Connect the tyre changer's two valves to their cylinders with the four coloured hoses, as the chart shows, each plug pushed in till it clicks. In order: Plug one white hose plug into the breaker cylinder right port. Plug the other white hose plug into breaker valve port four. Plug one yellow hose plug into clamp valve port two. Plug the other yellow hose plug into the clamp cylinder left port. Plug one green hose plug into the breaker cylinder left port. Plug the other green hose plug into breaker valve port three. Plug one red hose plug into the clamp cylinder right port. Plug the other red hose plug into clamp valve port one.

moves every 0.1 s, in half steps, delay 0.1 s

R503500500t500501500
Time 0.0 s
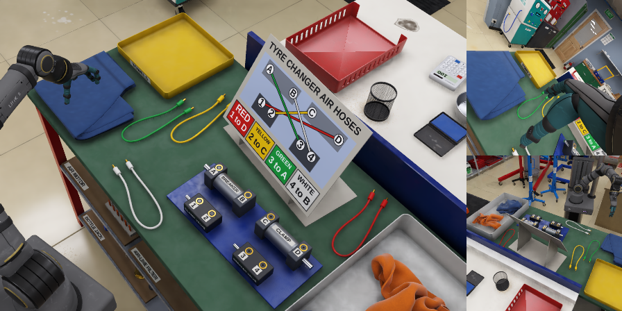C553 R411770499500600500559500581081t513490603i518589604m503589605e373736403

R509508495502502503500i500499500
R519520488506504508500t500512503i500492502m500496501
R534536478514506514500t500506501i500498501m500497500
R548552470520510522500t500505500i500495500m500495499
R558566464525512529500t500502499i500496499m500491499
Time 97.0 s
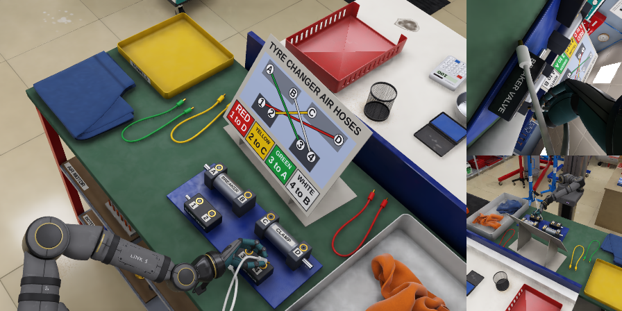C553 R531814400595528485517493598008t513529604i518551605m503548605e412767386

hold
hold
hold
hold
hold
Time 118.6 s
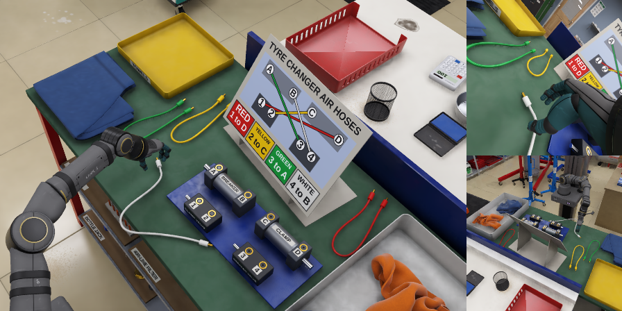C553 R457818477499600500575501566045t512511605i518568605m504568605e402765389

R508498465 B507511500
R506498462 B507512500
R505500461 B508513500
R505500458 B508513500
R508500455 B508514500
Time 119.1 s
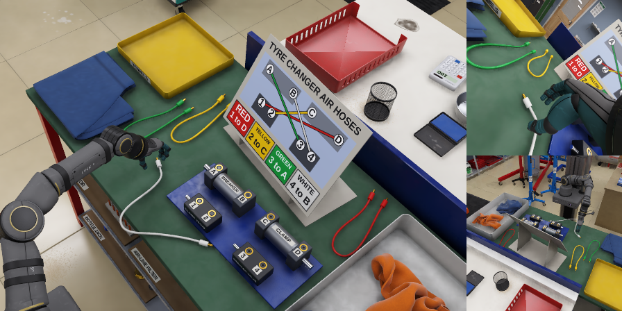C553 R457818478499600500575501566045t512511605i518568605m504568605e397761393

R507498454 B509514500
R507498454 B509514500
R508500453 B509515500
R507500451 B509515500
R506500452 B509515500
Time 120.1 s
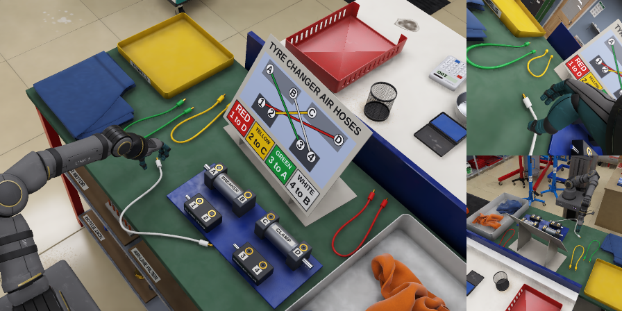C553 R457819478499600500575501566045t512511605i518568605m504568605e389748402

R506498459 B507512500
R507498461 B507511500
R504498463 B507511500
R505500468 B506510500
R505500471 B505509500
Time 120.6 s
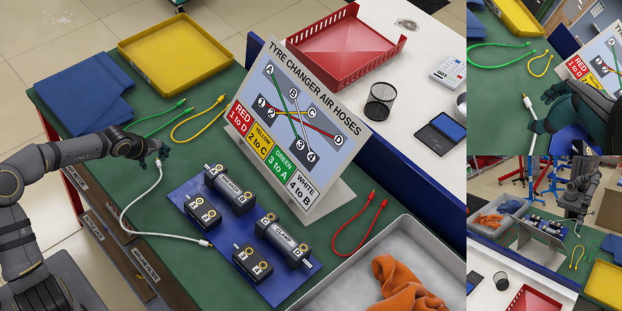C553 R457818478499600500575501566045t512511605i518568605m504568605e388744405

R506500472 B505507500
R504500476 B504506500
R505500481 B503505500
R503498485 B502504500
R504498489 B502503500
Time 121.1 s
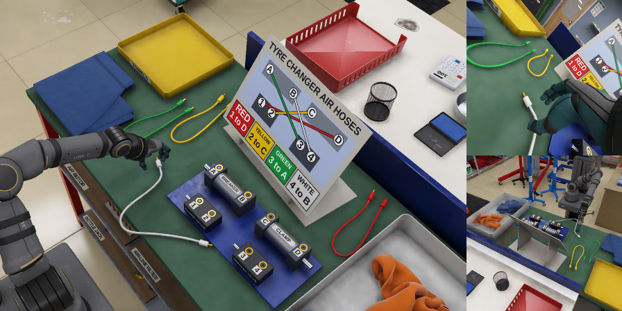C553 R457819477499600500575501566045t512511605i518568605m504568605e388741406

hold
R502500496
hold
hold
hold
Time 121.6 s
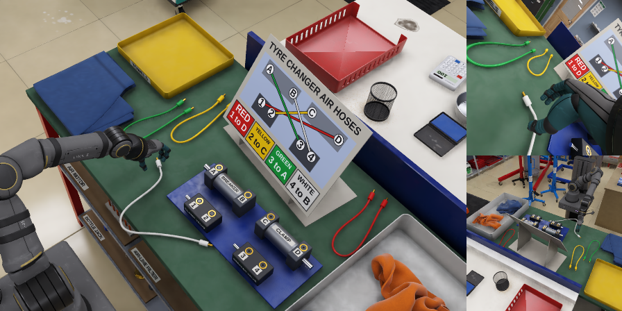C553 R457819477499600500575501566045t512511605i518568605m504568605e388741407

R504500505503504500500t500504500i500497500m500497500
R506500511507510502500t500506500i500492500m500492500
R508502519511516504500t500506500i500495500
R510504525514522504500t500505500i500495500
R511508527517526505500t500504500i500495500m500496500
R510512525519528505500t500502500i500498500m500499500
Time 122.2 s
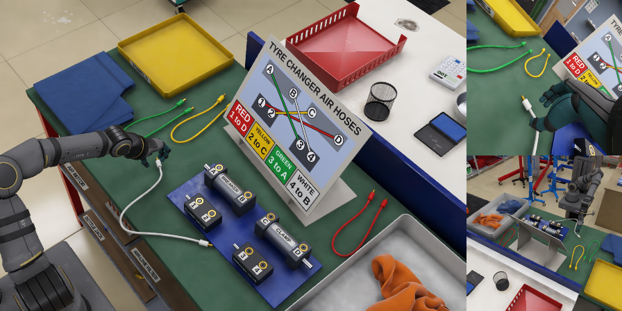C553 R458819479498600504579499561032t513517605i518562605m504560605e387743408

R509516521519528505500t501510498i500494499m500497499
R508520517519528505500t500502500i500499500m500499500
R506524511519528505500t501509498i500494499m500497500
R505528506517526505500t500498501i500501501m500500501
R502528503514520504500
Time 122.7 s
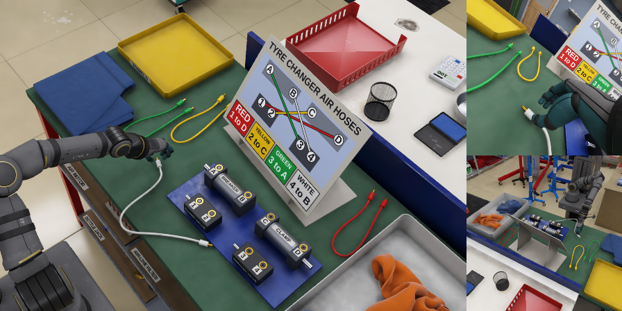C553 R459822484497599517589496544021t513523604i518556605m504557605e385749412

R503528500i500503500
R502520499504506502500
hold
hold
hold
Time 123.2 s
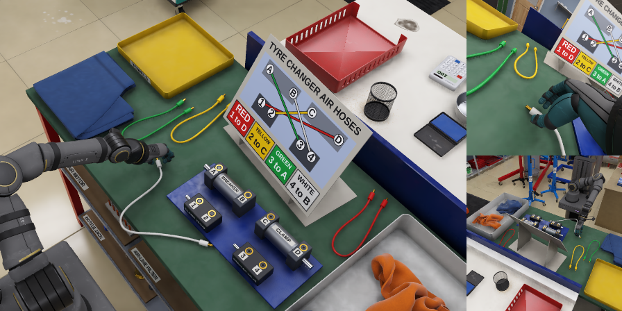C553 R459827485496597523593495536024t513521605i518558605m504557605e384752414

R502500499
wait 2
R502502499500504500500
R502506499500508500500
R503512500500512500500
R504514499
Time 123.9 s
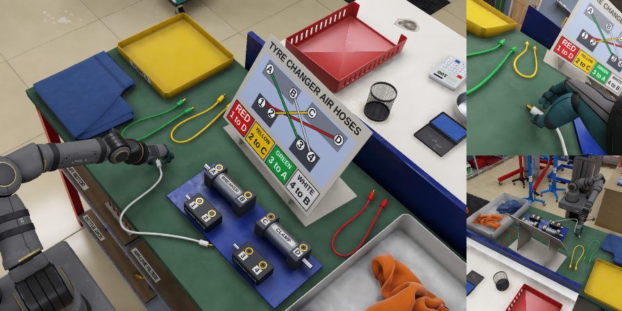C553 R459828485497597523594495534024t513521605i518558605m504557605e383753414

R504512499
R503512498
R502510499502502499500
R502510499
R502508499
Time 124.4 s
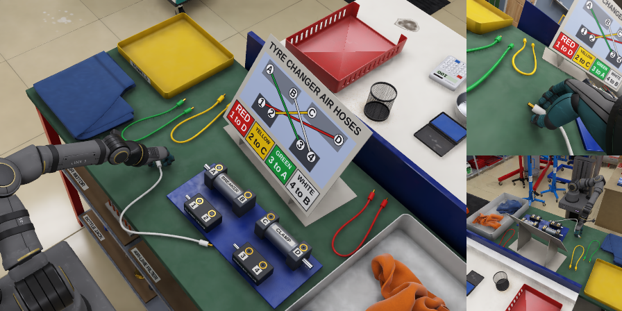C553 R459830485498597523595495530024t513521605i518558605m504557605e382756415

R502500499
hold
hold
Rt499499499
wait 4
Rt500500501
hold
Ri500501500m499499499
R503502500t500505500i500496501m500495500
Rt500506500i500496500m500495500
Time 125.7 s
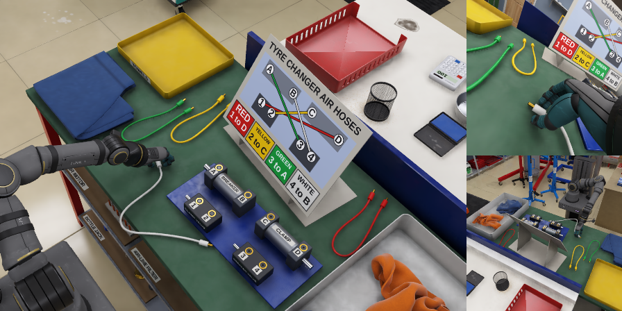C553 R459830485498597524595494530024t512521605i518558605m503557605e381756415

Rt500506500i500495500m500495500
Rt500506500i500494500m500495500
Rt500506500m500495500
Rt500502500i500494500m500497500
R502502499t500503499i500498499m500499500
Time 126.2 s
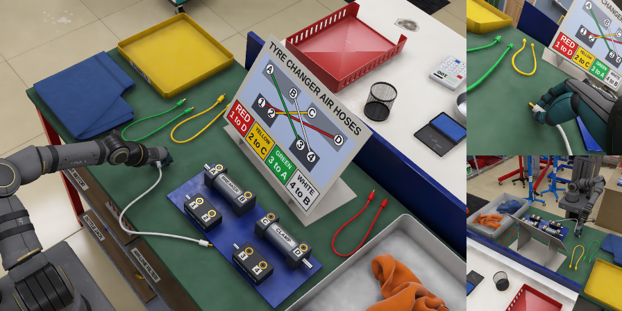C553 R459830485499597524595494530011t513527605i518551606m503550606e381757415

Rt501510497i500495498m500498499
Rt501516495i499492497m500496498
Rt502519493i499490496m500494497
Rt502517493
Rt502517494i500489496m500493498
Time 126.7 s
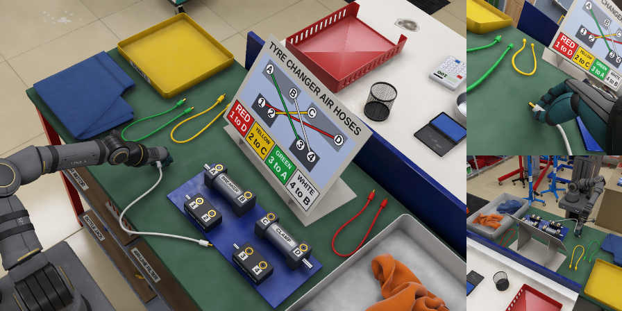C553 R459830485499597524595494530009t513529605i517550605m503550605e381757415

hold
hold
hold
R502484499t502520492i499488496m501493497
R502466499497500500500t502522491i498487495
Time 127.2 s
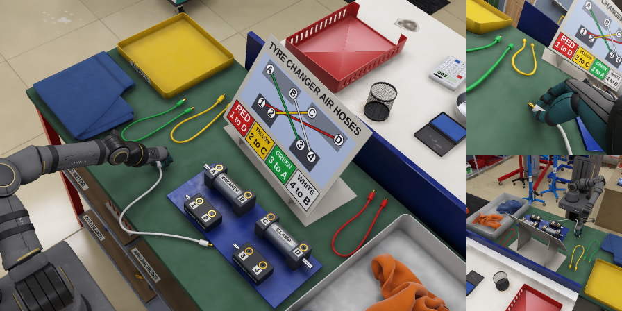C553 R459830485499597524595494530008t513529605i518549605m503550605e381756415

R504440502492500496500m501492496
R502422503485500494500t502522491
R507416502474498490500
R513418497466498486500
R523426490462498484500
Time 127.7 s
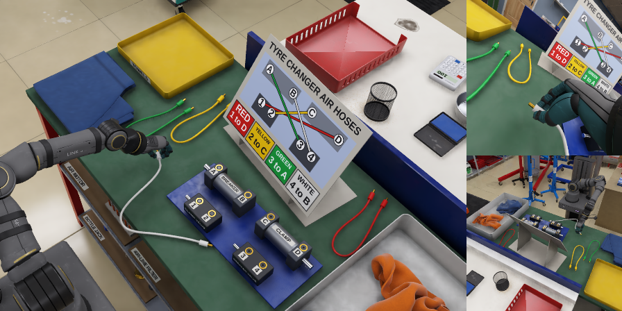C553 R460817485503599513595493532008t513529605i516549605m504550605e379757415

R532434482461500483500
R542442479460498481500
R551448475460498481500
R562458472460496481500
R570466465461496483500
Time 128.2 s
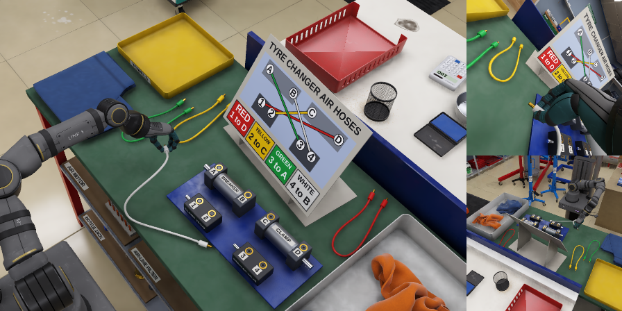C553 R467806481514598489593491535008t513529605i516549605m504550605e382760417

R577476462459496484500
R580484460459496484500
R586492457459496484500
R588496456459496484500
R591498454459494484500e549516520
